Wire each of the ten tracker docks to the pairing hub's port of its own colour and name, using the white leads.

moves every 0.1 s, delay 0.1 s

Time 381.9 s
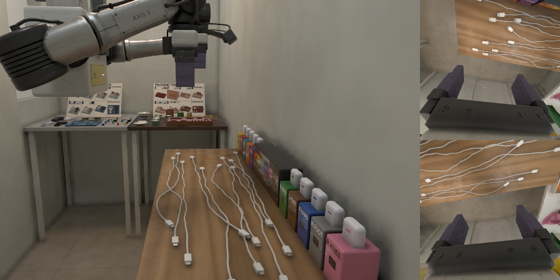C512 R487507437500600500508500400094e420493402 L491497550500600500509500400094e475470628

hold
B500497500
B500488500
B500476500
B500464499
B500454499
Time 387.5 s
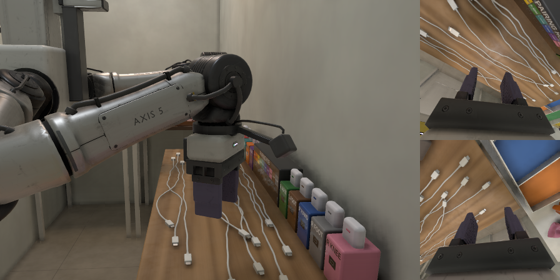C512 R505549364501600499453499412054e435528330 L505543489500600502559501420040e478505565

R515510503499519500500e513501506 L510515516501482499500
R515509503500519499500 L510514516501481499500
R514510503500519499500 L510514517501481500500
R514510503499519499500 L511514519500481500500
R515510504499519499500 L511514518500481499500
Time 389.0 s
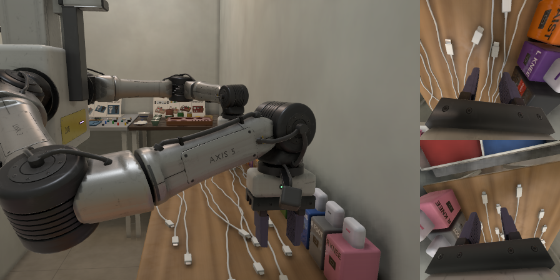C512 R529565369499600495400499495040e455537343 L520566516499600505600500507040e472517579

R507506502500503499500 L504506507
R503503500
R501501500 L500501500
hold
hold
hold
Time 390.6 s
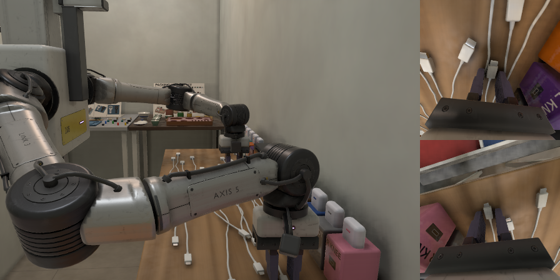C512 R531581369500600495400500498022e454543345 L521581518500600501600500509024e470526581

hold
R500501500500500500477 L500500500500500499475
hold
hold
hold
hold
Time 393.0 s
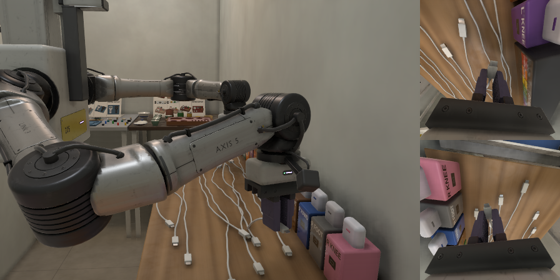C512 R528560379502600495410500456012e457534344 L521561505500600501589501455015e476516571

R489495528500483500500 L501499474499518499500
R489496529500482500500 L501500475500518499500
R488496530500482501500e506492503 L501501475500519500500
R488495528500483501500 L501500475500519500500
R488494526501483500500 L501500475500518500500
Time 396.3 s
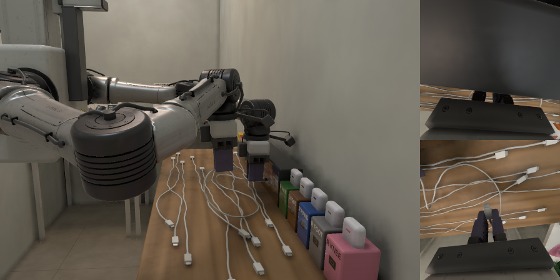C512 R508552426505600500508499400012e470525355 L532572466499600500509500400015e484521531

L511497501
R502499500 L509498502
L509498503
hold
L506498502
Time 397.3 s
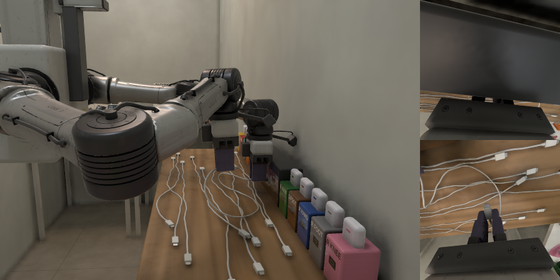C512 R509552426505600500508499400012e470525355 L534572466500600500508500400015e484521531

hold
L499500500500500500500
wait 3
L499500501500500500514
L499500501500500500506
hold
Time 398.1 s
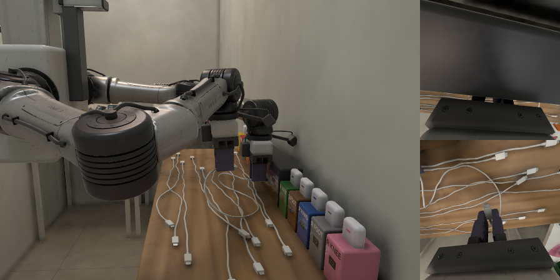C512 R509552426505600500508499400012e470525355 L534572466501600500508500400015e484521531

hold
L500500500
hold
hold
L500499500
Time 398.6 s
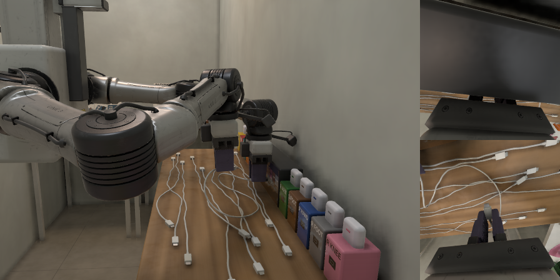C512 R509552426505600500508499400012e470525355 L534572466500600500508500400021e484521531

L499495500
L498488500
L496479502500499500500
L494471508501495500500
L490470518501491500519
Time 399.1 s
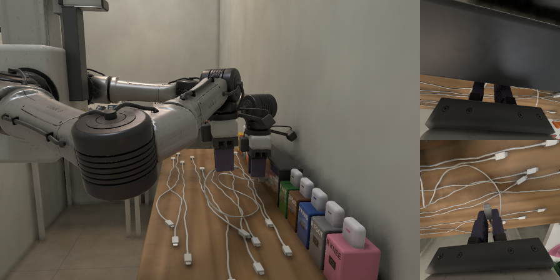C512 R509552426505600500508499400012e470525355 L533566466500600500510500400021e484516534

L487479533500486500500
R500500504 L486489545500482500500
R501501512 L488495550501480500500
R502502522 L491498551501480500500
R504503532 L494499550500480500500
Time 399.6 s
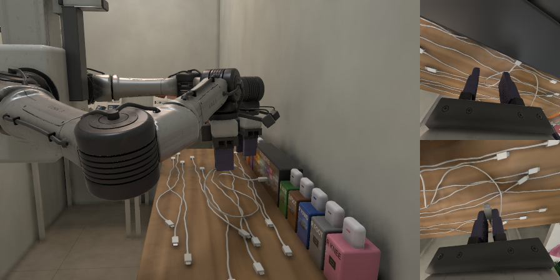C512 R509552429505600500508499400012e473526359 L526558486501600501538501408040e481512557

R505504541e522493529 L495500550500480500500
R506505550e525491537 L495500550501480500500
R507504554e526495545 L496500550501480500500
R507505556e524501549 L497500550501480500500
R507505556e521501551 L497501550501480500500
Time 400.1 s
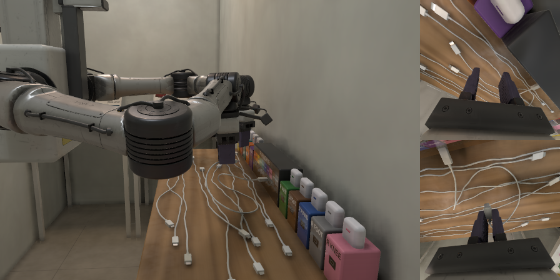C512 R512555453505600500508499400012e486524380 L524557513501600502569501428040e472512579

R507504556 L496500549500480500500
R507504556 L496500549500480500500
R506505556 L496500550501480500500
R505506556501500500500 L496500551501480500500
R505505557 L496500551501480499500
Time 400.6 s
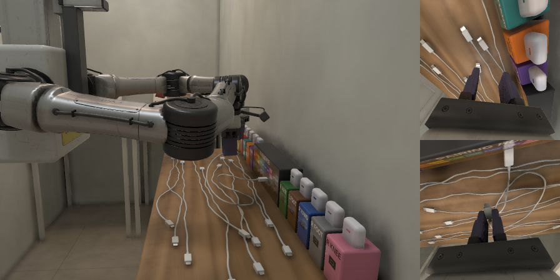C512 R515557483505600500508499400012e492525408 L522557540500600504591501458040e460513595

R506505557 L495501551501480499500
R506505557e498494558 L495501551501480500500
R507508555 L495502549500480500500
R511512550 L495502545500481500500
R514517540 L496502538501484499500
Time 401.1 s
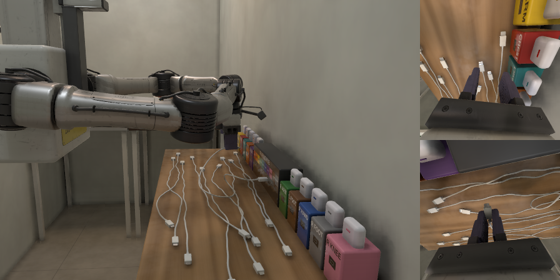C512 R519561513504600500508500400012e490523439 L519558566500600504600501494040e447514607

R516522525 L497502529501489499500
R516522511 L499502519500494500500
R512516502 L500501508500497500500e496497502
R507509500
hold
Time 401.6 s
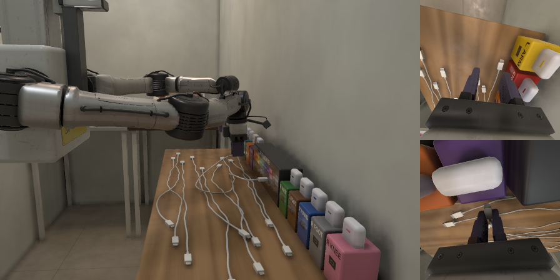C512 R525570523505600500508500400012e486526450 L518559578500600505600500509040e444513610

hold
hold
hold
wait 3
R503501500
R505503501
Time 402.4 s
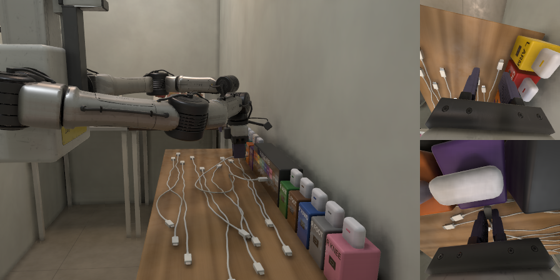C512 R526570523505600500508500400012e486526450 L518559578500600505600500509040e444513610

R506503501500501500500
R505503501
R505503501
R505502501
R505501500
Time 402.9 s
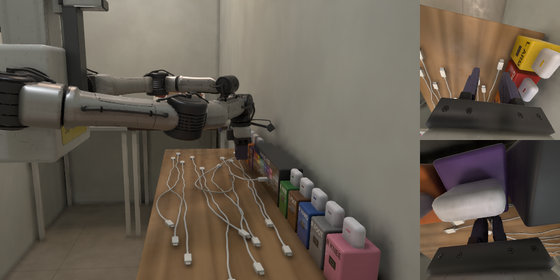C512 R528572523505600500508500400012e485526452 L518559577500600505600500509040e444513610

R506500500
R508500500
R509500500
R509499500 L502499501
R508499501
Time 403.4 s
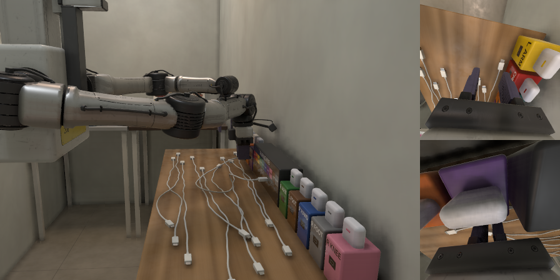C512 R530572523504600500508500400012e484526454 L517559577500600505600500509040e444513610

R508499501500500499500
hold
R505500500
R502501500
R501501500
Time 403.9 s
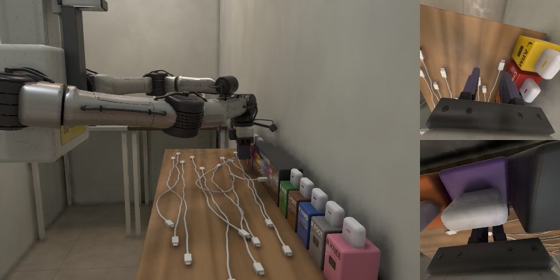C512 R530572523504600500508499400012e484526454 L517559578500600505600500509040e444513610

hold
hold
R500500500
hold
hold
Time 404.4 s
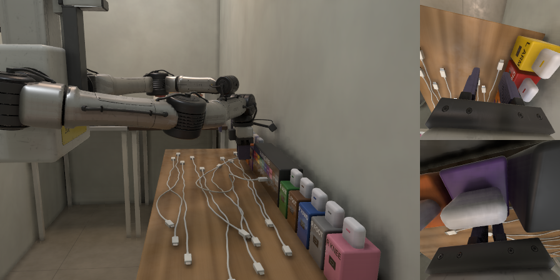C512 R530572523505600500508500400012e485526453 L518559578500600505600500509040e444513610

hold
R500500500500500500514
R500500500500500500508
hold
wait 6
L500501498
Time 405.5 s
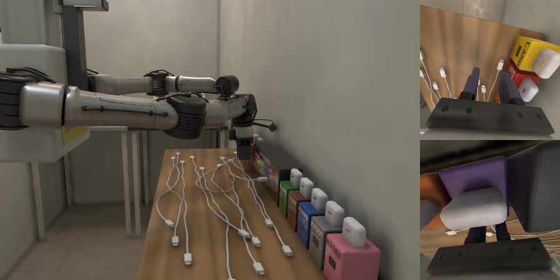C512 R530572523505600500508500400020e485526453 L518559578500600505600500509040e444513610

R500498501 L500501496
R499493500 L501501494
R498486499500500500532 L501501493
R497477495500502500500 L501501492
R494470489500505500500 L501501490
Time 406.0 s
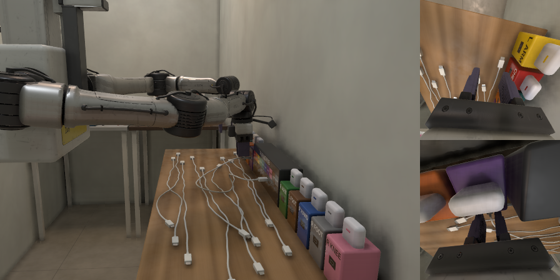C512 R529566523505600500507500400020e486524452 L518559575500600505600500509040e445513609

R492473475500510500500 L501501488
R490482460500514500500 L501501486
R492490449500517501500e513503443 L501501484
R495496446500518501500e510503445 L502502483
R499499446499518501500 L502502482
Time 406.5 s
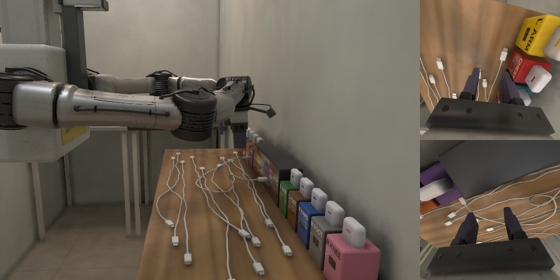C512 R525557502505600499482500402052e492523428 L519560567500600505600500509040e448514606

R501501446499518501500 L502501481
R503502446500518501500 L502501480
R504503446500518500500 L501502479
R504502446500517500500 L501502479
R503501445500517501500e492501453 L501502479
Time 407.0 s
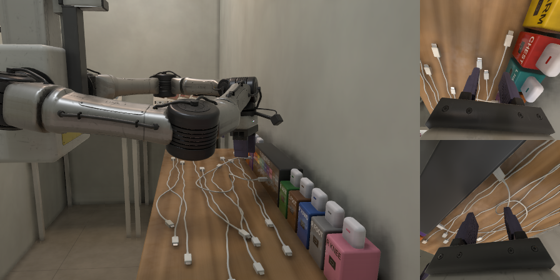C512 R527557474505600498451500413052e491527402 L520561556500600505600500509040e453514602

R504500446500518501500e490494453 L501504481
R505499447499518500500e489488456 L501506482
R505499448499517500500e487491459 L502506484
R505500448500517500500e485496461 L501506486
R504500447500518500500 L501506487
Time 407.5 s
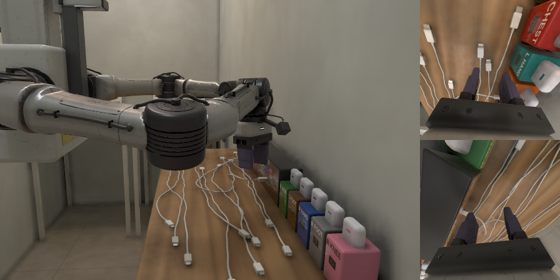C512 R529557446503600496426500433052e485523379 L520563547500600505600500509040e458516598

R503500446500518501500 L501507488
R503500447500517501500 L501506490
R505500447500517500500 L501505492
R506502447500517500500 L500504493
R506504448500518500500e481497474 L500504494
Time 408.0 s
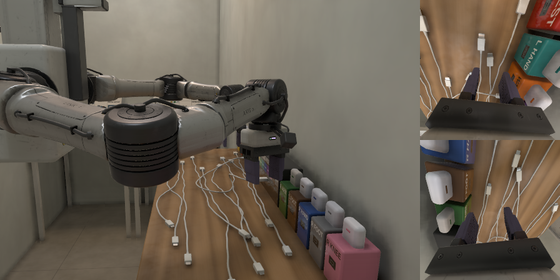C512 R532557417501600496408500460052e475524361 L521566542500600505600500509040e461517595

R505510451499518500500 L500504495
R504516455499517500500 L500503497
R503518465500515500500 L500502498
R502515474500514500500
R501511483500509500500
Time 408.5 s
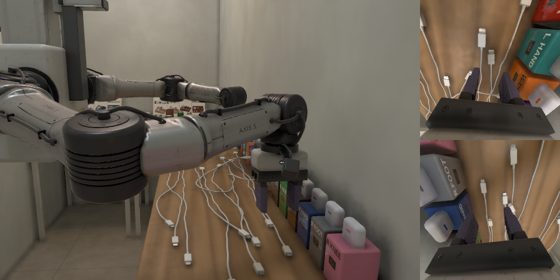C512 R534565396500600495401499489052e467526352 L521568540500600505600500509040e461518594

R501508490
R500503496
hold
hold
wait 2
R498506497501500499516
